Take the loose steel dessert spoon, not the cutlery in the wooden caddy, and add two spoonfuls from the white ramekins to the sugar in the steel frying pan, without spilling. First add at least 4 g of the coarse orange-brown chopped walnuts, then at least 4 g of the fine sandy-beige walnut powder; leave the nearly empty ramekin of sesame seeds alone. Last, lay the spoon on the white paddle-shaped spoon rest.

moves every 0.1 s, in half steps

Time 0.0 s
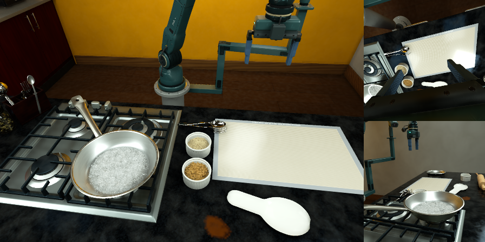C541 R562580410500600500599500487110

R500500500500500500460
R496500501500496500460
R491500502500488500460
R483502504500480500460
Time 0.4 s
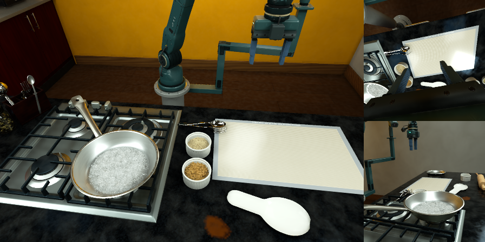C541 R561580410500600500600500492070

R473502505499472498460
R467502508499466498460
R465504509499464498460
R465506509502462499470
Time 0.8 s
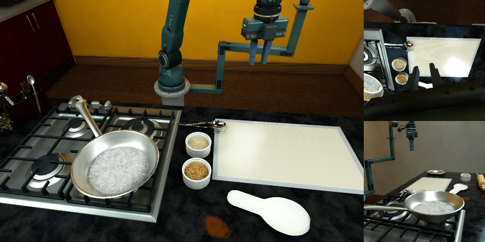C541 R555581412501600500599499516017

R466508506500462497500
R467510508500462497500
R465510509499464498500
R467512508500464497500
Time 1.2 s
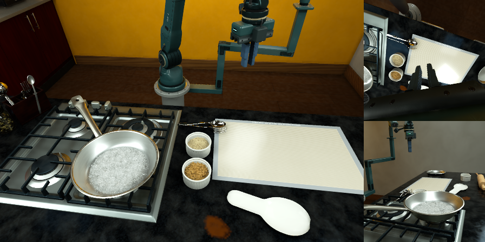C541 R548583413503600500591497541015

R467512508500462497500
R467516508499462496500
R468518509499464496500
R468520506499464496500
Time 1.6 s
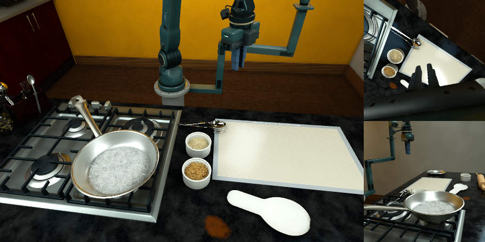C541 R541587415506600501577495563015

R468520506500464494500
R468524506500464494500
R470528508499462493500
R470530508498464491500
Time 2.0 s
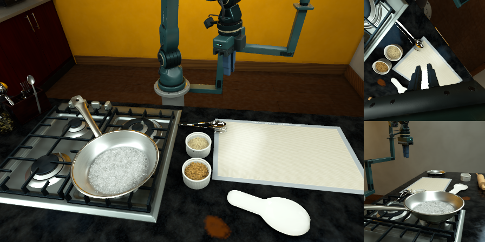C541 R535592416510599503558492581015

R468532509499464490500
R467534508499464490500
R468538506498464489500
R468542506495466486500
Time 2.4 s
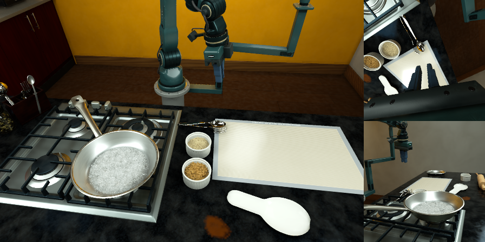C541 R529599417517598505535489593015

R468546506496468483500
R467552508496470480500
R470556508493472477500
R470562508490478474500
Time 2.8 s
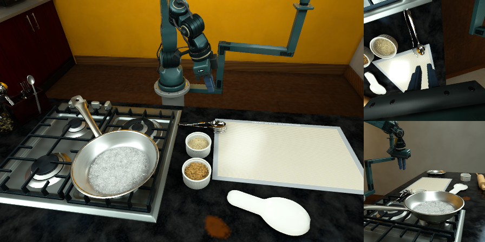C541 R523608419529596506516489598015

R470566508491484471500
R471566507488492471500
R476564505487500469500
R480554504488506474500
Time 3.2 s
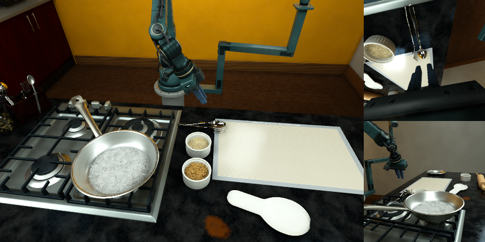C541 R517621420548588501507495600015

R484542503490508479500
R489528502491506487500
R493520501495504491500
R497510500496502495500
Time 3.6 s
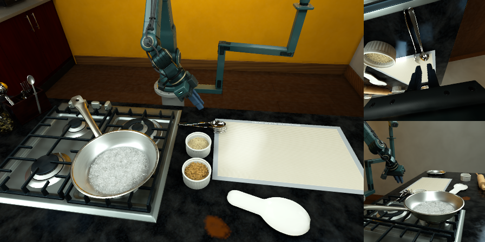C541 R515629420558581494511500599015

R498504501
R498500501500500500500
R500500500
hold
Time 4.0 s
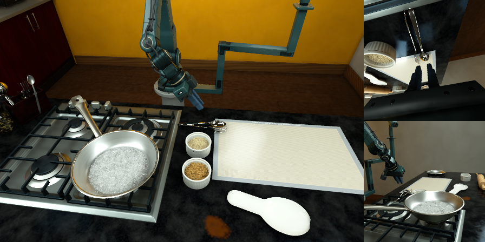C541 R515629420558581493511500599015

R500506500
R496524501
R490544504
R486562502
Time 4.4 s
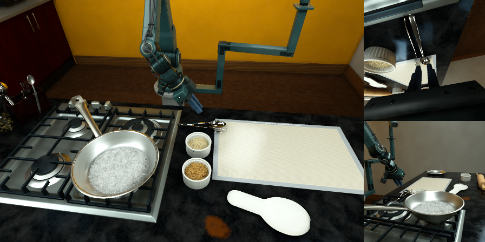C541 R514635421558581493511500599015

R486570502
R490562501
R496550501
R497538500
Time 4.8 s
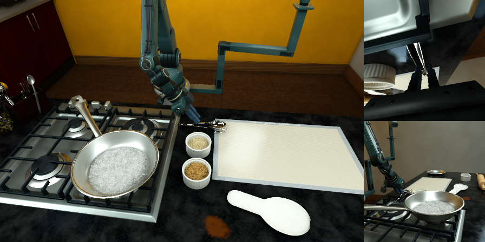C541 R512645421559581493511500599015

R500528500
R500518500
R500512500
hold
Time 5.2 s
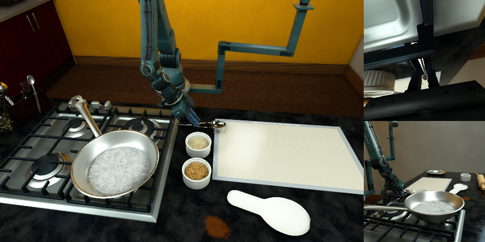C541 R512650421558581493511500599015

hold
R500500500500500500485
hold
hold
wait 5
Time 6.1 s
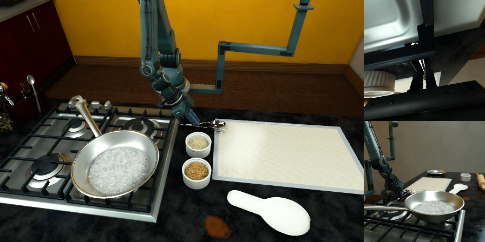C541 R512650421558581493511500599008

hold
hold
R500488500
R500474500
R500452494498496504500
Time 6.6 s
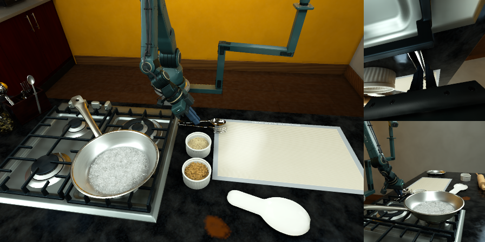C541 R512647421558581493511500599008

R498440489497490508500
R497440479495482515500
R496450471493478522500
R495452464490478528500
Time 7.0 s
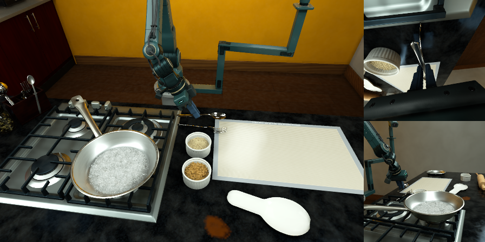C541 R511635416548588496498505600008

R493450461488482529500
R487446455485490532500
R482444449484498533500
R475446444481508530500
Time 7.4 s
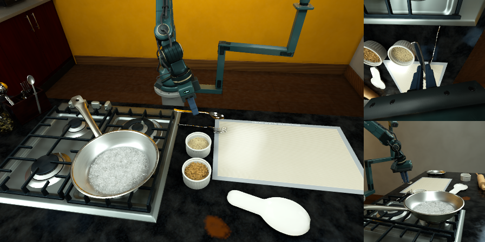C541 R508624407528595489491514599008

R470452441481516527500
R465462438481522524500
R465470435480524523500
R465478432477524520500
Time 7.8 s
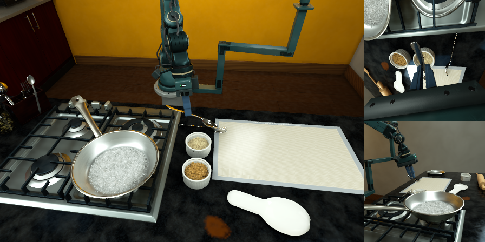C541 R502618396512596475501525597008

R465484432477524520500
R466492431477524520500
R469498431476522521500
R472504434474520522500
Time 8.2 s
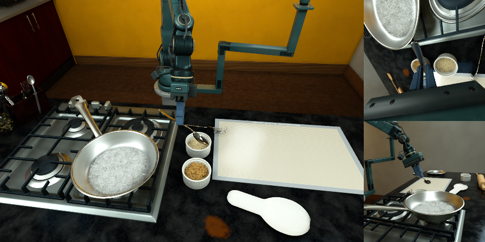C541 R496616382493591460512541591008

R477508440476516524500
R484514451474510525500
R487516458475504527500
R492518470477500525500
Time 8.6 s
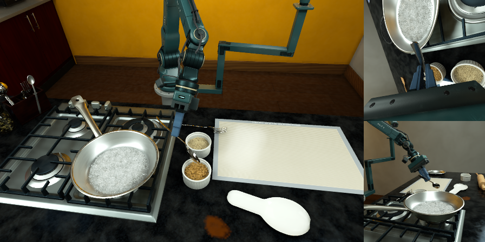C541 R491618370473579444509559580008

R497516481483496523500
R501512489488496516500
R500506494492498509500
hold
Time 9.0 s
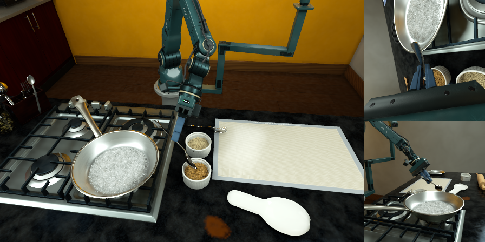C541 R491620368466571438501566575008

R501502502498500501500
hold
R500500500
hold
R500504497
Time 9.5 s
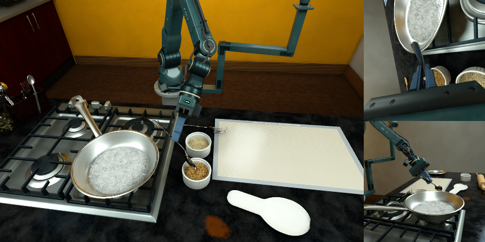C541 R491620368466570438501567575008

R502510499
R502522496
R502532496
R500540494497500497500
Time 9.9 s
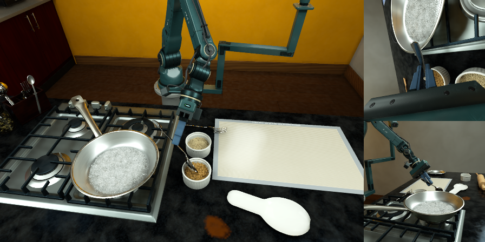C541 R492623368466570438501566575008

R500542494492500491500
R503540497489502488500
R508534501491502484500
R512526508494504481500
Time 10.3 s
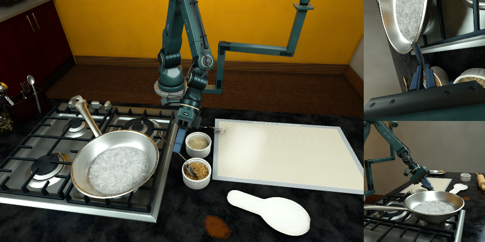C541 R492632367471569434507571570008

R516518515500506482500
R520510520507508483500
R523504520514510485500
R519500515517512483500
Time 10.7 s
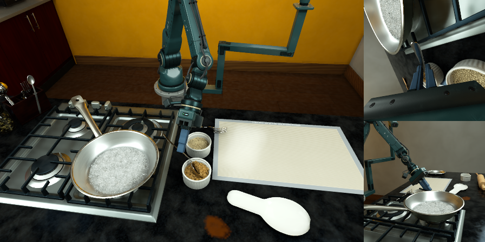C541 R496635370476574437519567572008

R511500509517514480500
R504502505517514477500
R500504503517514474500
R498504501516514473500
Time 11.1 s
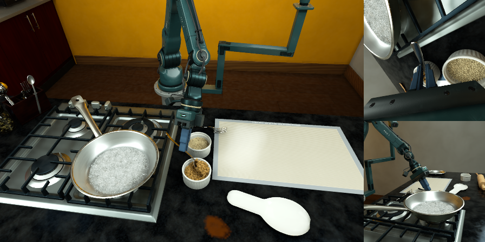C541 R497635372482584449536554576008

R497506500515514471500
R497506500515514471500
R494506500513512473500
R494508500512512471500
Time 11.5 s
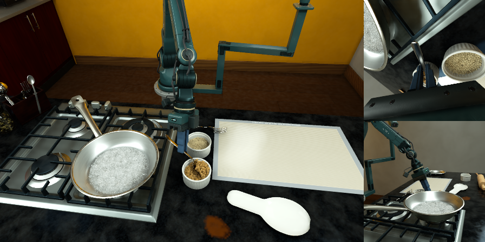C541 R497636372495591460552537577008

R496508498512512468500
R494508500512512468500
R494506500511510470500
R492502499508508469500
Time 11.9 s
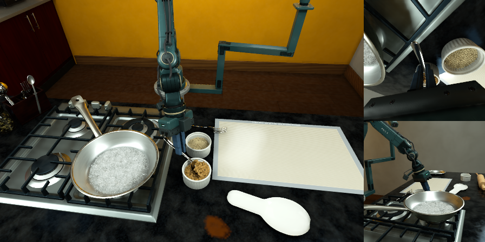C541 R496638372512594467564518574008

R492498499502506469500
R493492501495504473500
R494486502489504478500
R496478501486502483500
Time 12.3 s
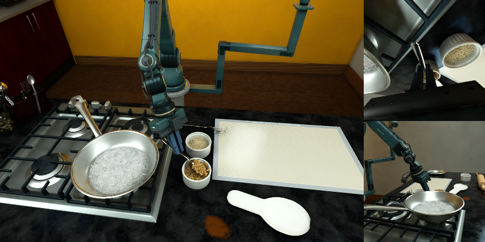C541 R494636372528589465569507572008

R497472500484500488500
R497472500485498492500
R499478498489498494500
R499486498
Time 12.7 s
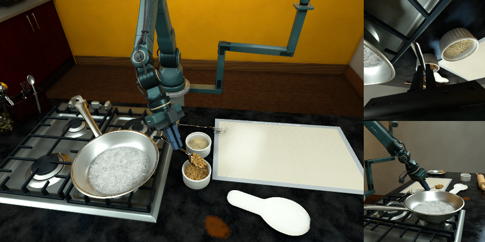C541 R494631372534583456569509571008

hold
hold
hold
hold
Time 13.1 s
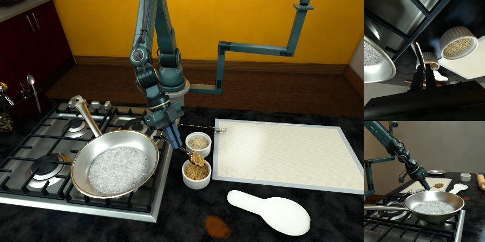C541 R493631372535583456569509571008

hold
hold
R498496501499502498500
R496490501499504498500
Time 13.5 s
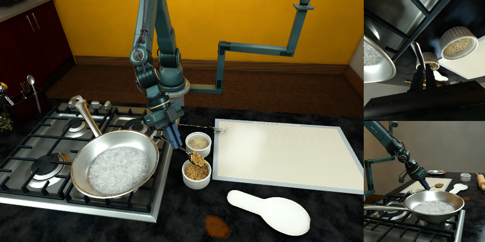C541 R493630372535583456570509571008

R491480502499506498500
R487474503500508500500
R480464507497510500500
R471460507497514500500
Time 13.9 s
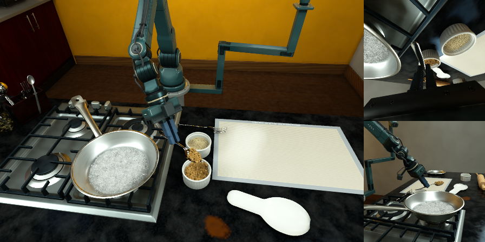C541 R492626372533582454573509568008

R458466507497518500500
R448476508499522498500
R438484509497524497500
R433490508496526498500
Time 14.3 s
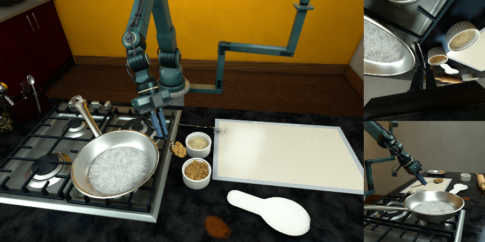C541 R481620374527581447582509556008

R429496506496526498500
R426500506496526498500
R425502505496526498500
R423504506496528498500
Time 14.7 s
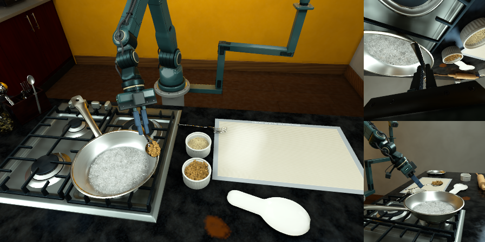C541 R466619375517579441591510540008

R425506505497526500500
R426504503498522504500
R429504501501516513500
R433502500503510519500
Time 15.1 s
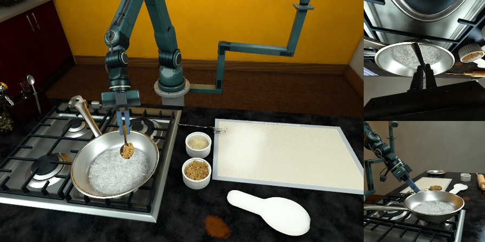C541 R451620376506579438596513525008

R446502499507502526500
R459498499508494530500
R472498498510490533500
R476496497512488535500
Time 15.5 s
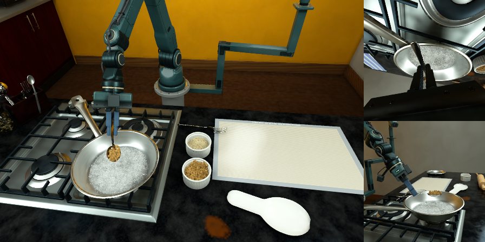C541 R442621376491581443591530528008

R480494496512486535500
R483494496512486535500
R488494495512486535500
R489492494510486533500
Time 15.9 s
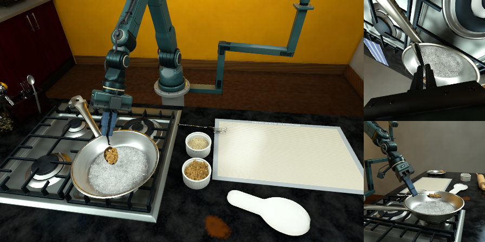C541 R439620375478582447580546539008

R492490494510486533500
R492490494510486533500
R495490494512488535500
R498490494512488535500
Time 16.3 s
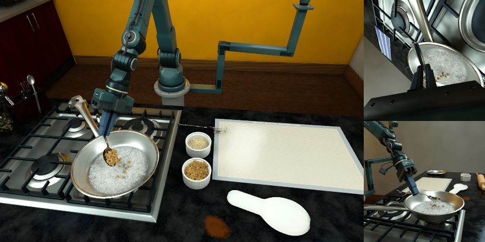C541 R437617373462579451561561551008

R502490493510486533500
R502490493510486533500
R502490493510486533500
R505490493512486535500
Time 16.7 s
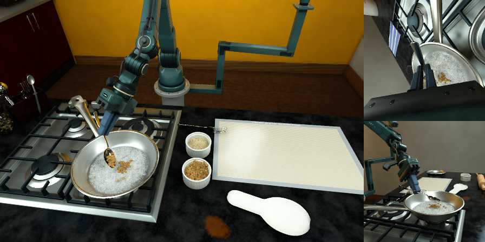C541 R437615372449572453540568561008

R506490492512486535500
R509492492512488535500
R509492492510488533500
R509494492510486533500
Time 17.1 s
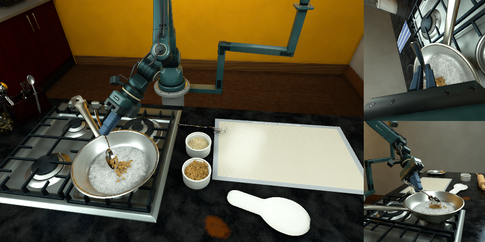C541 R439614370437562453517570569008

R508494493510486533500
R509494492509488532500
R509494492508490527500
R509496495508492522500
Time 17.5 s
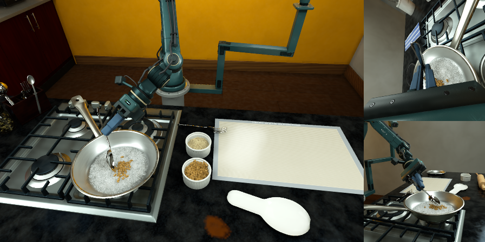C541 R441612369429550451495566575008

R503498497505496512500
R502498499501498504500
hold
hold
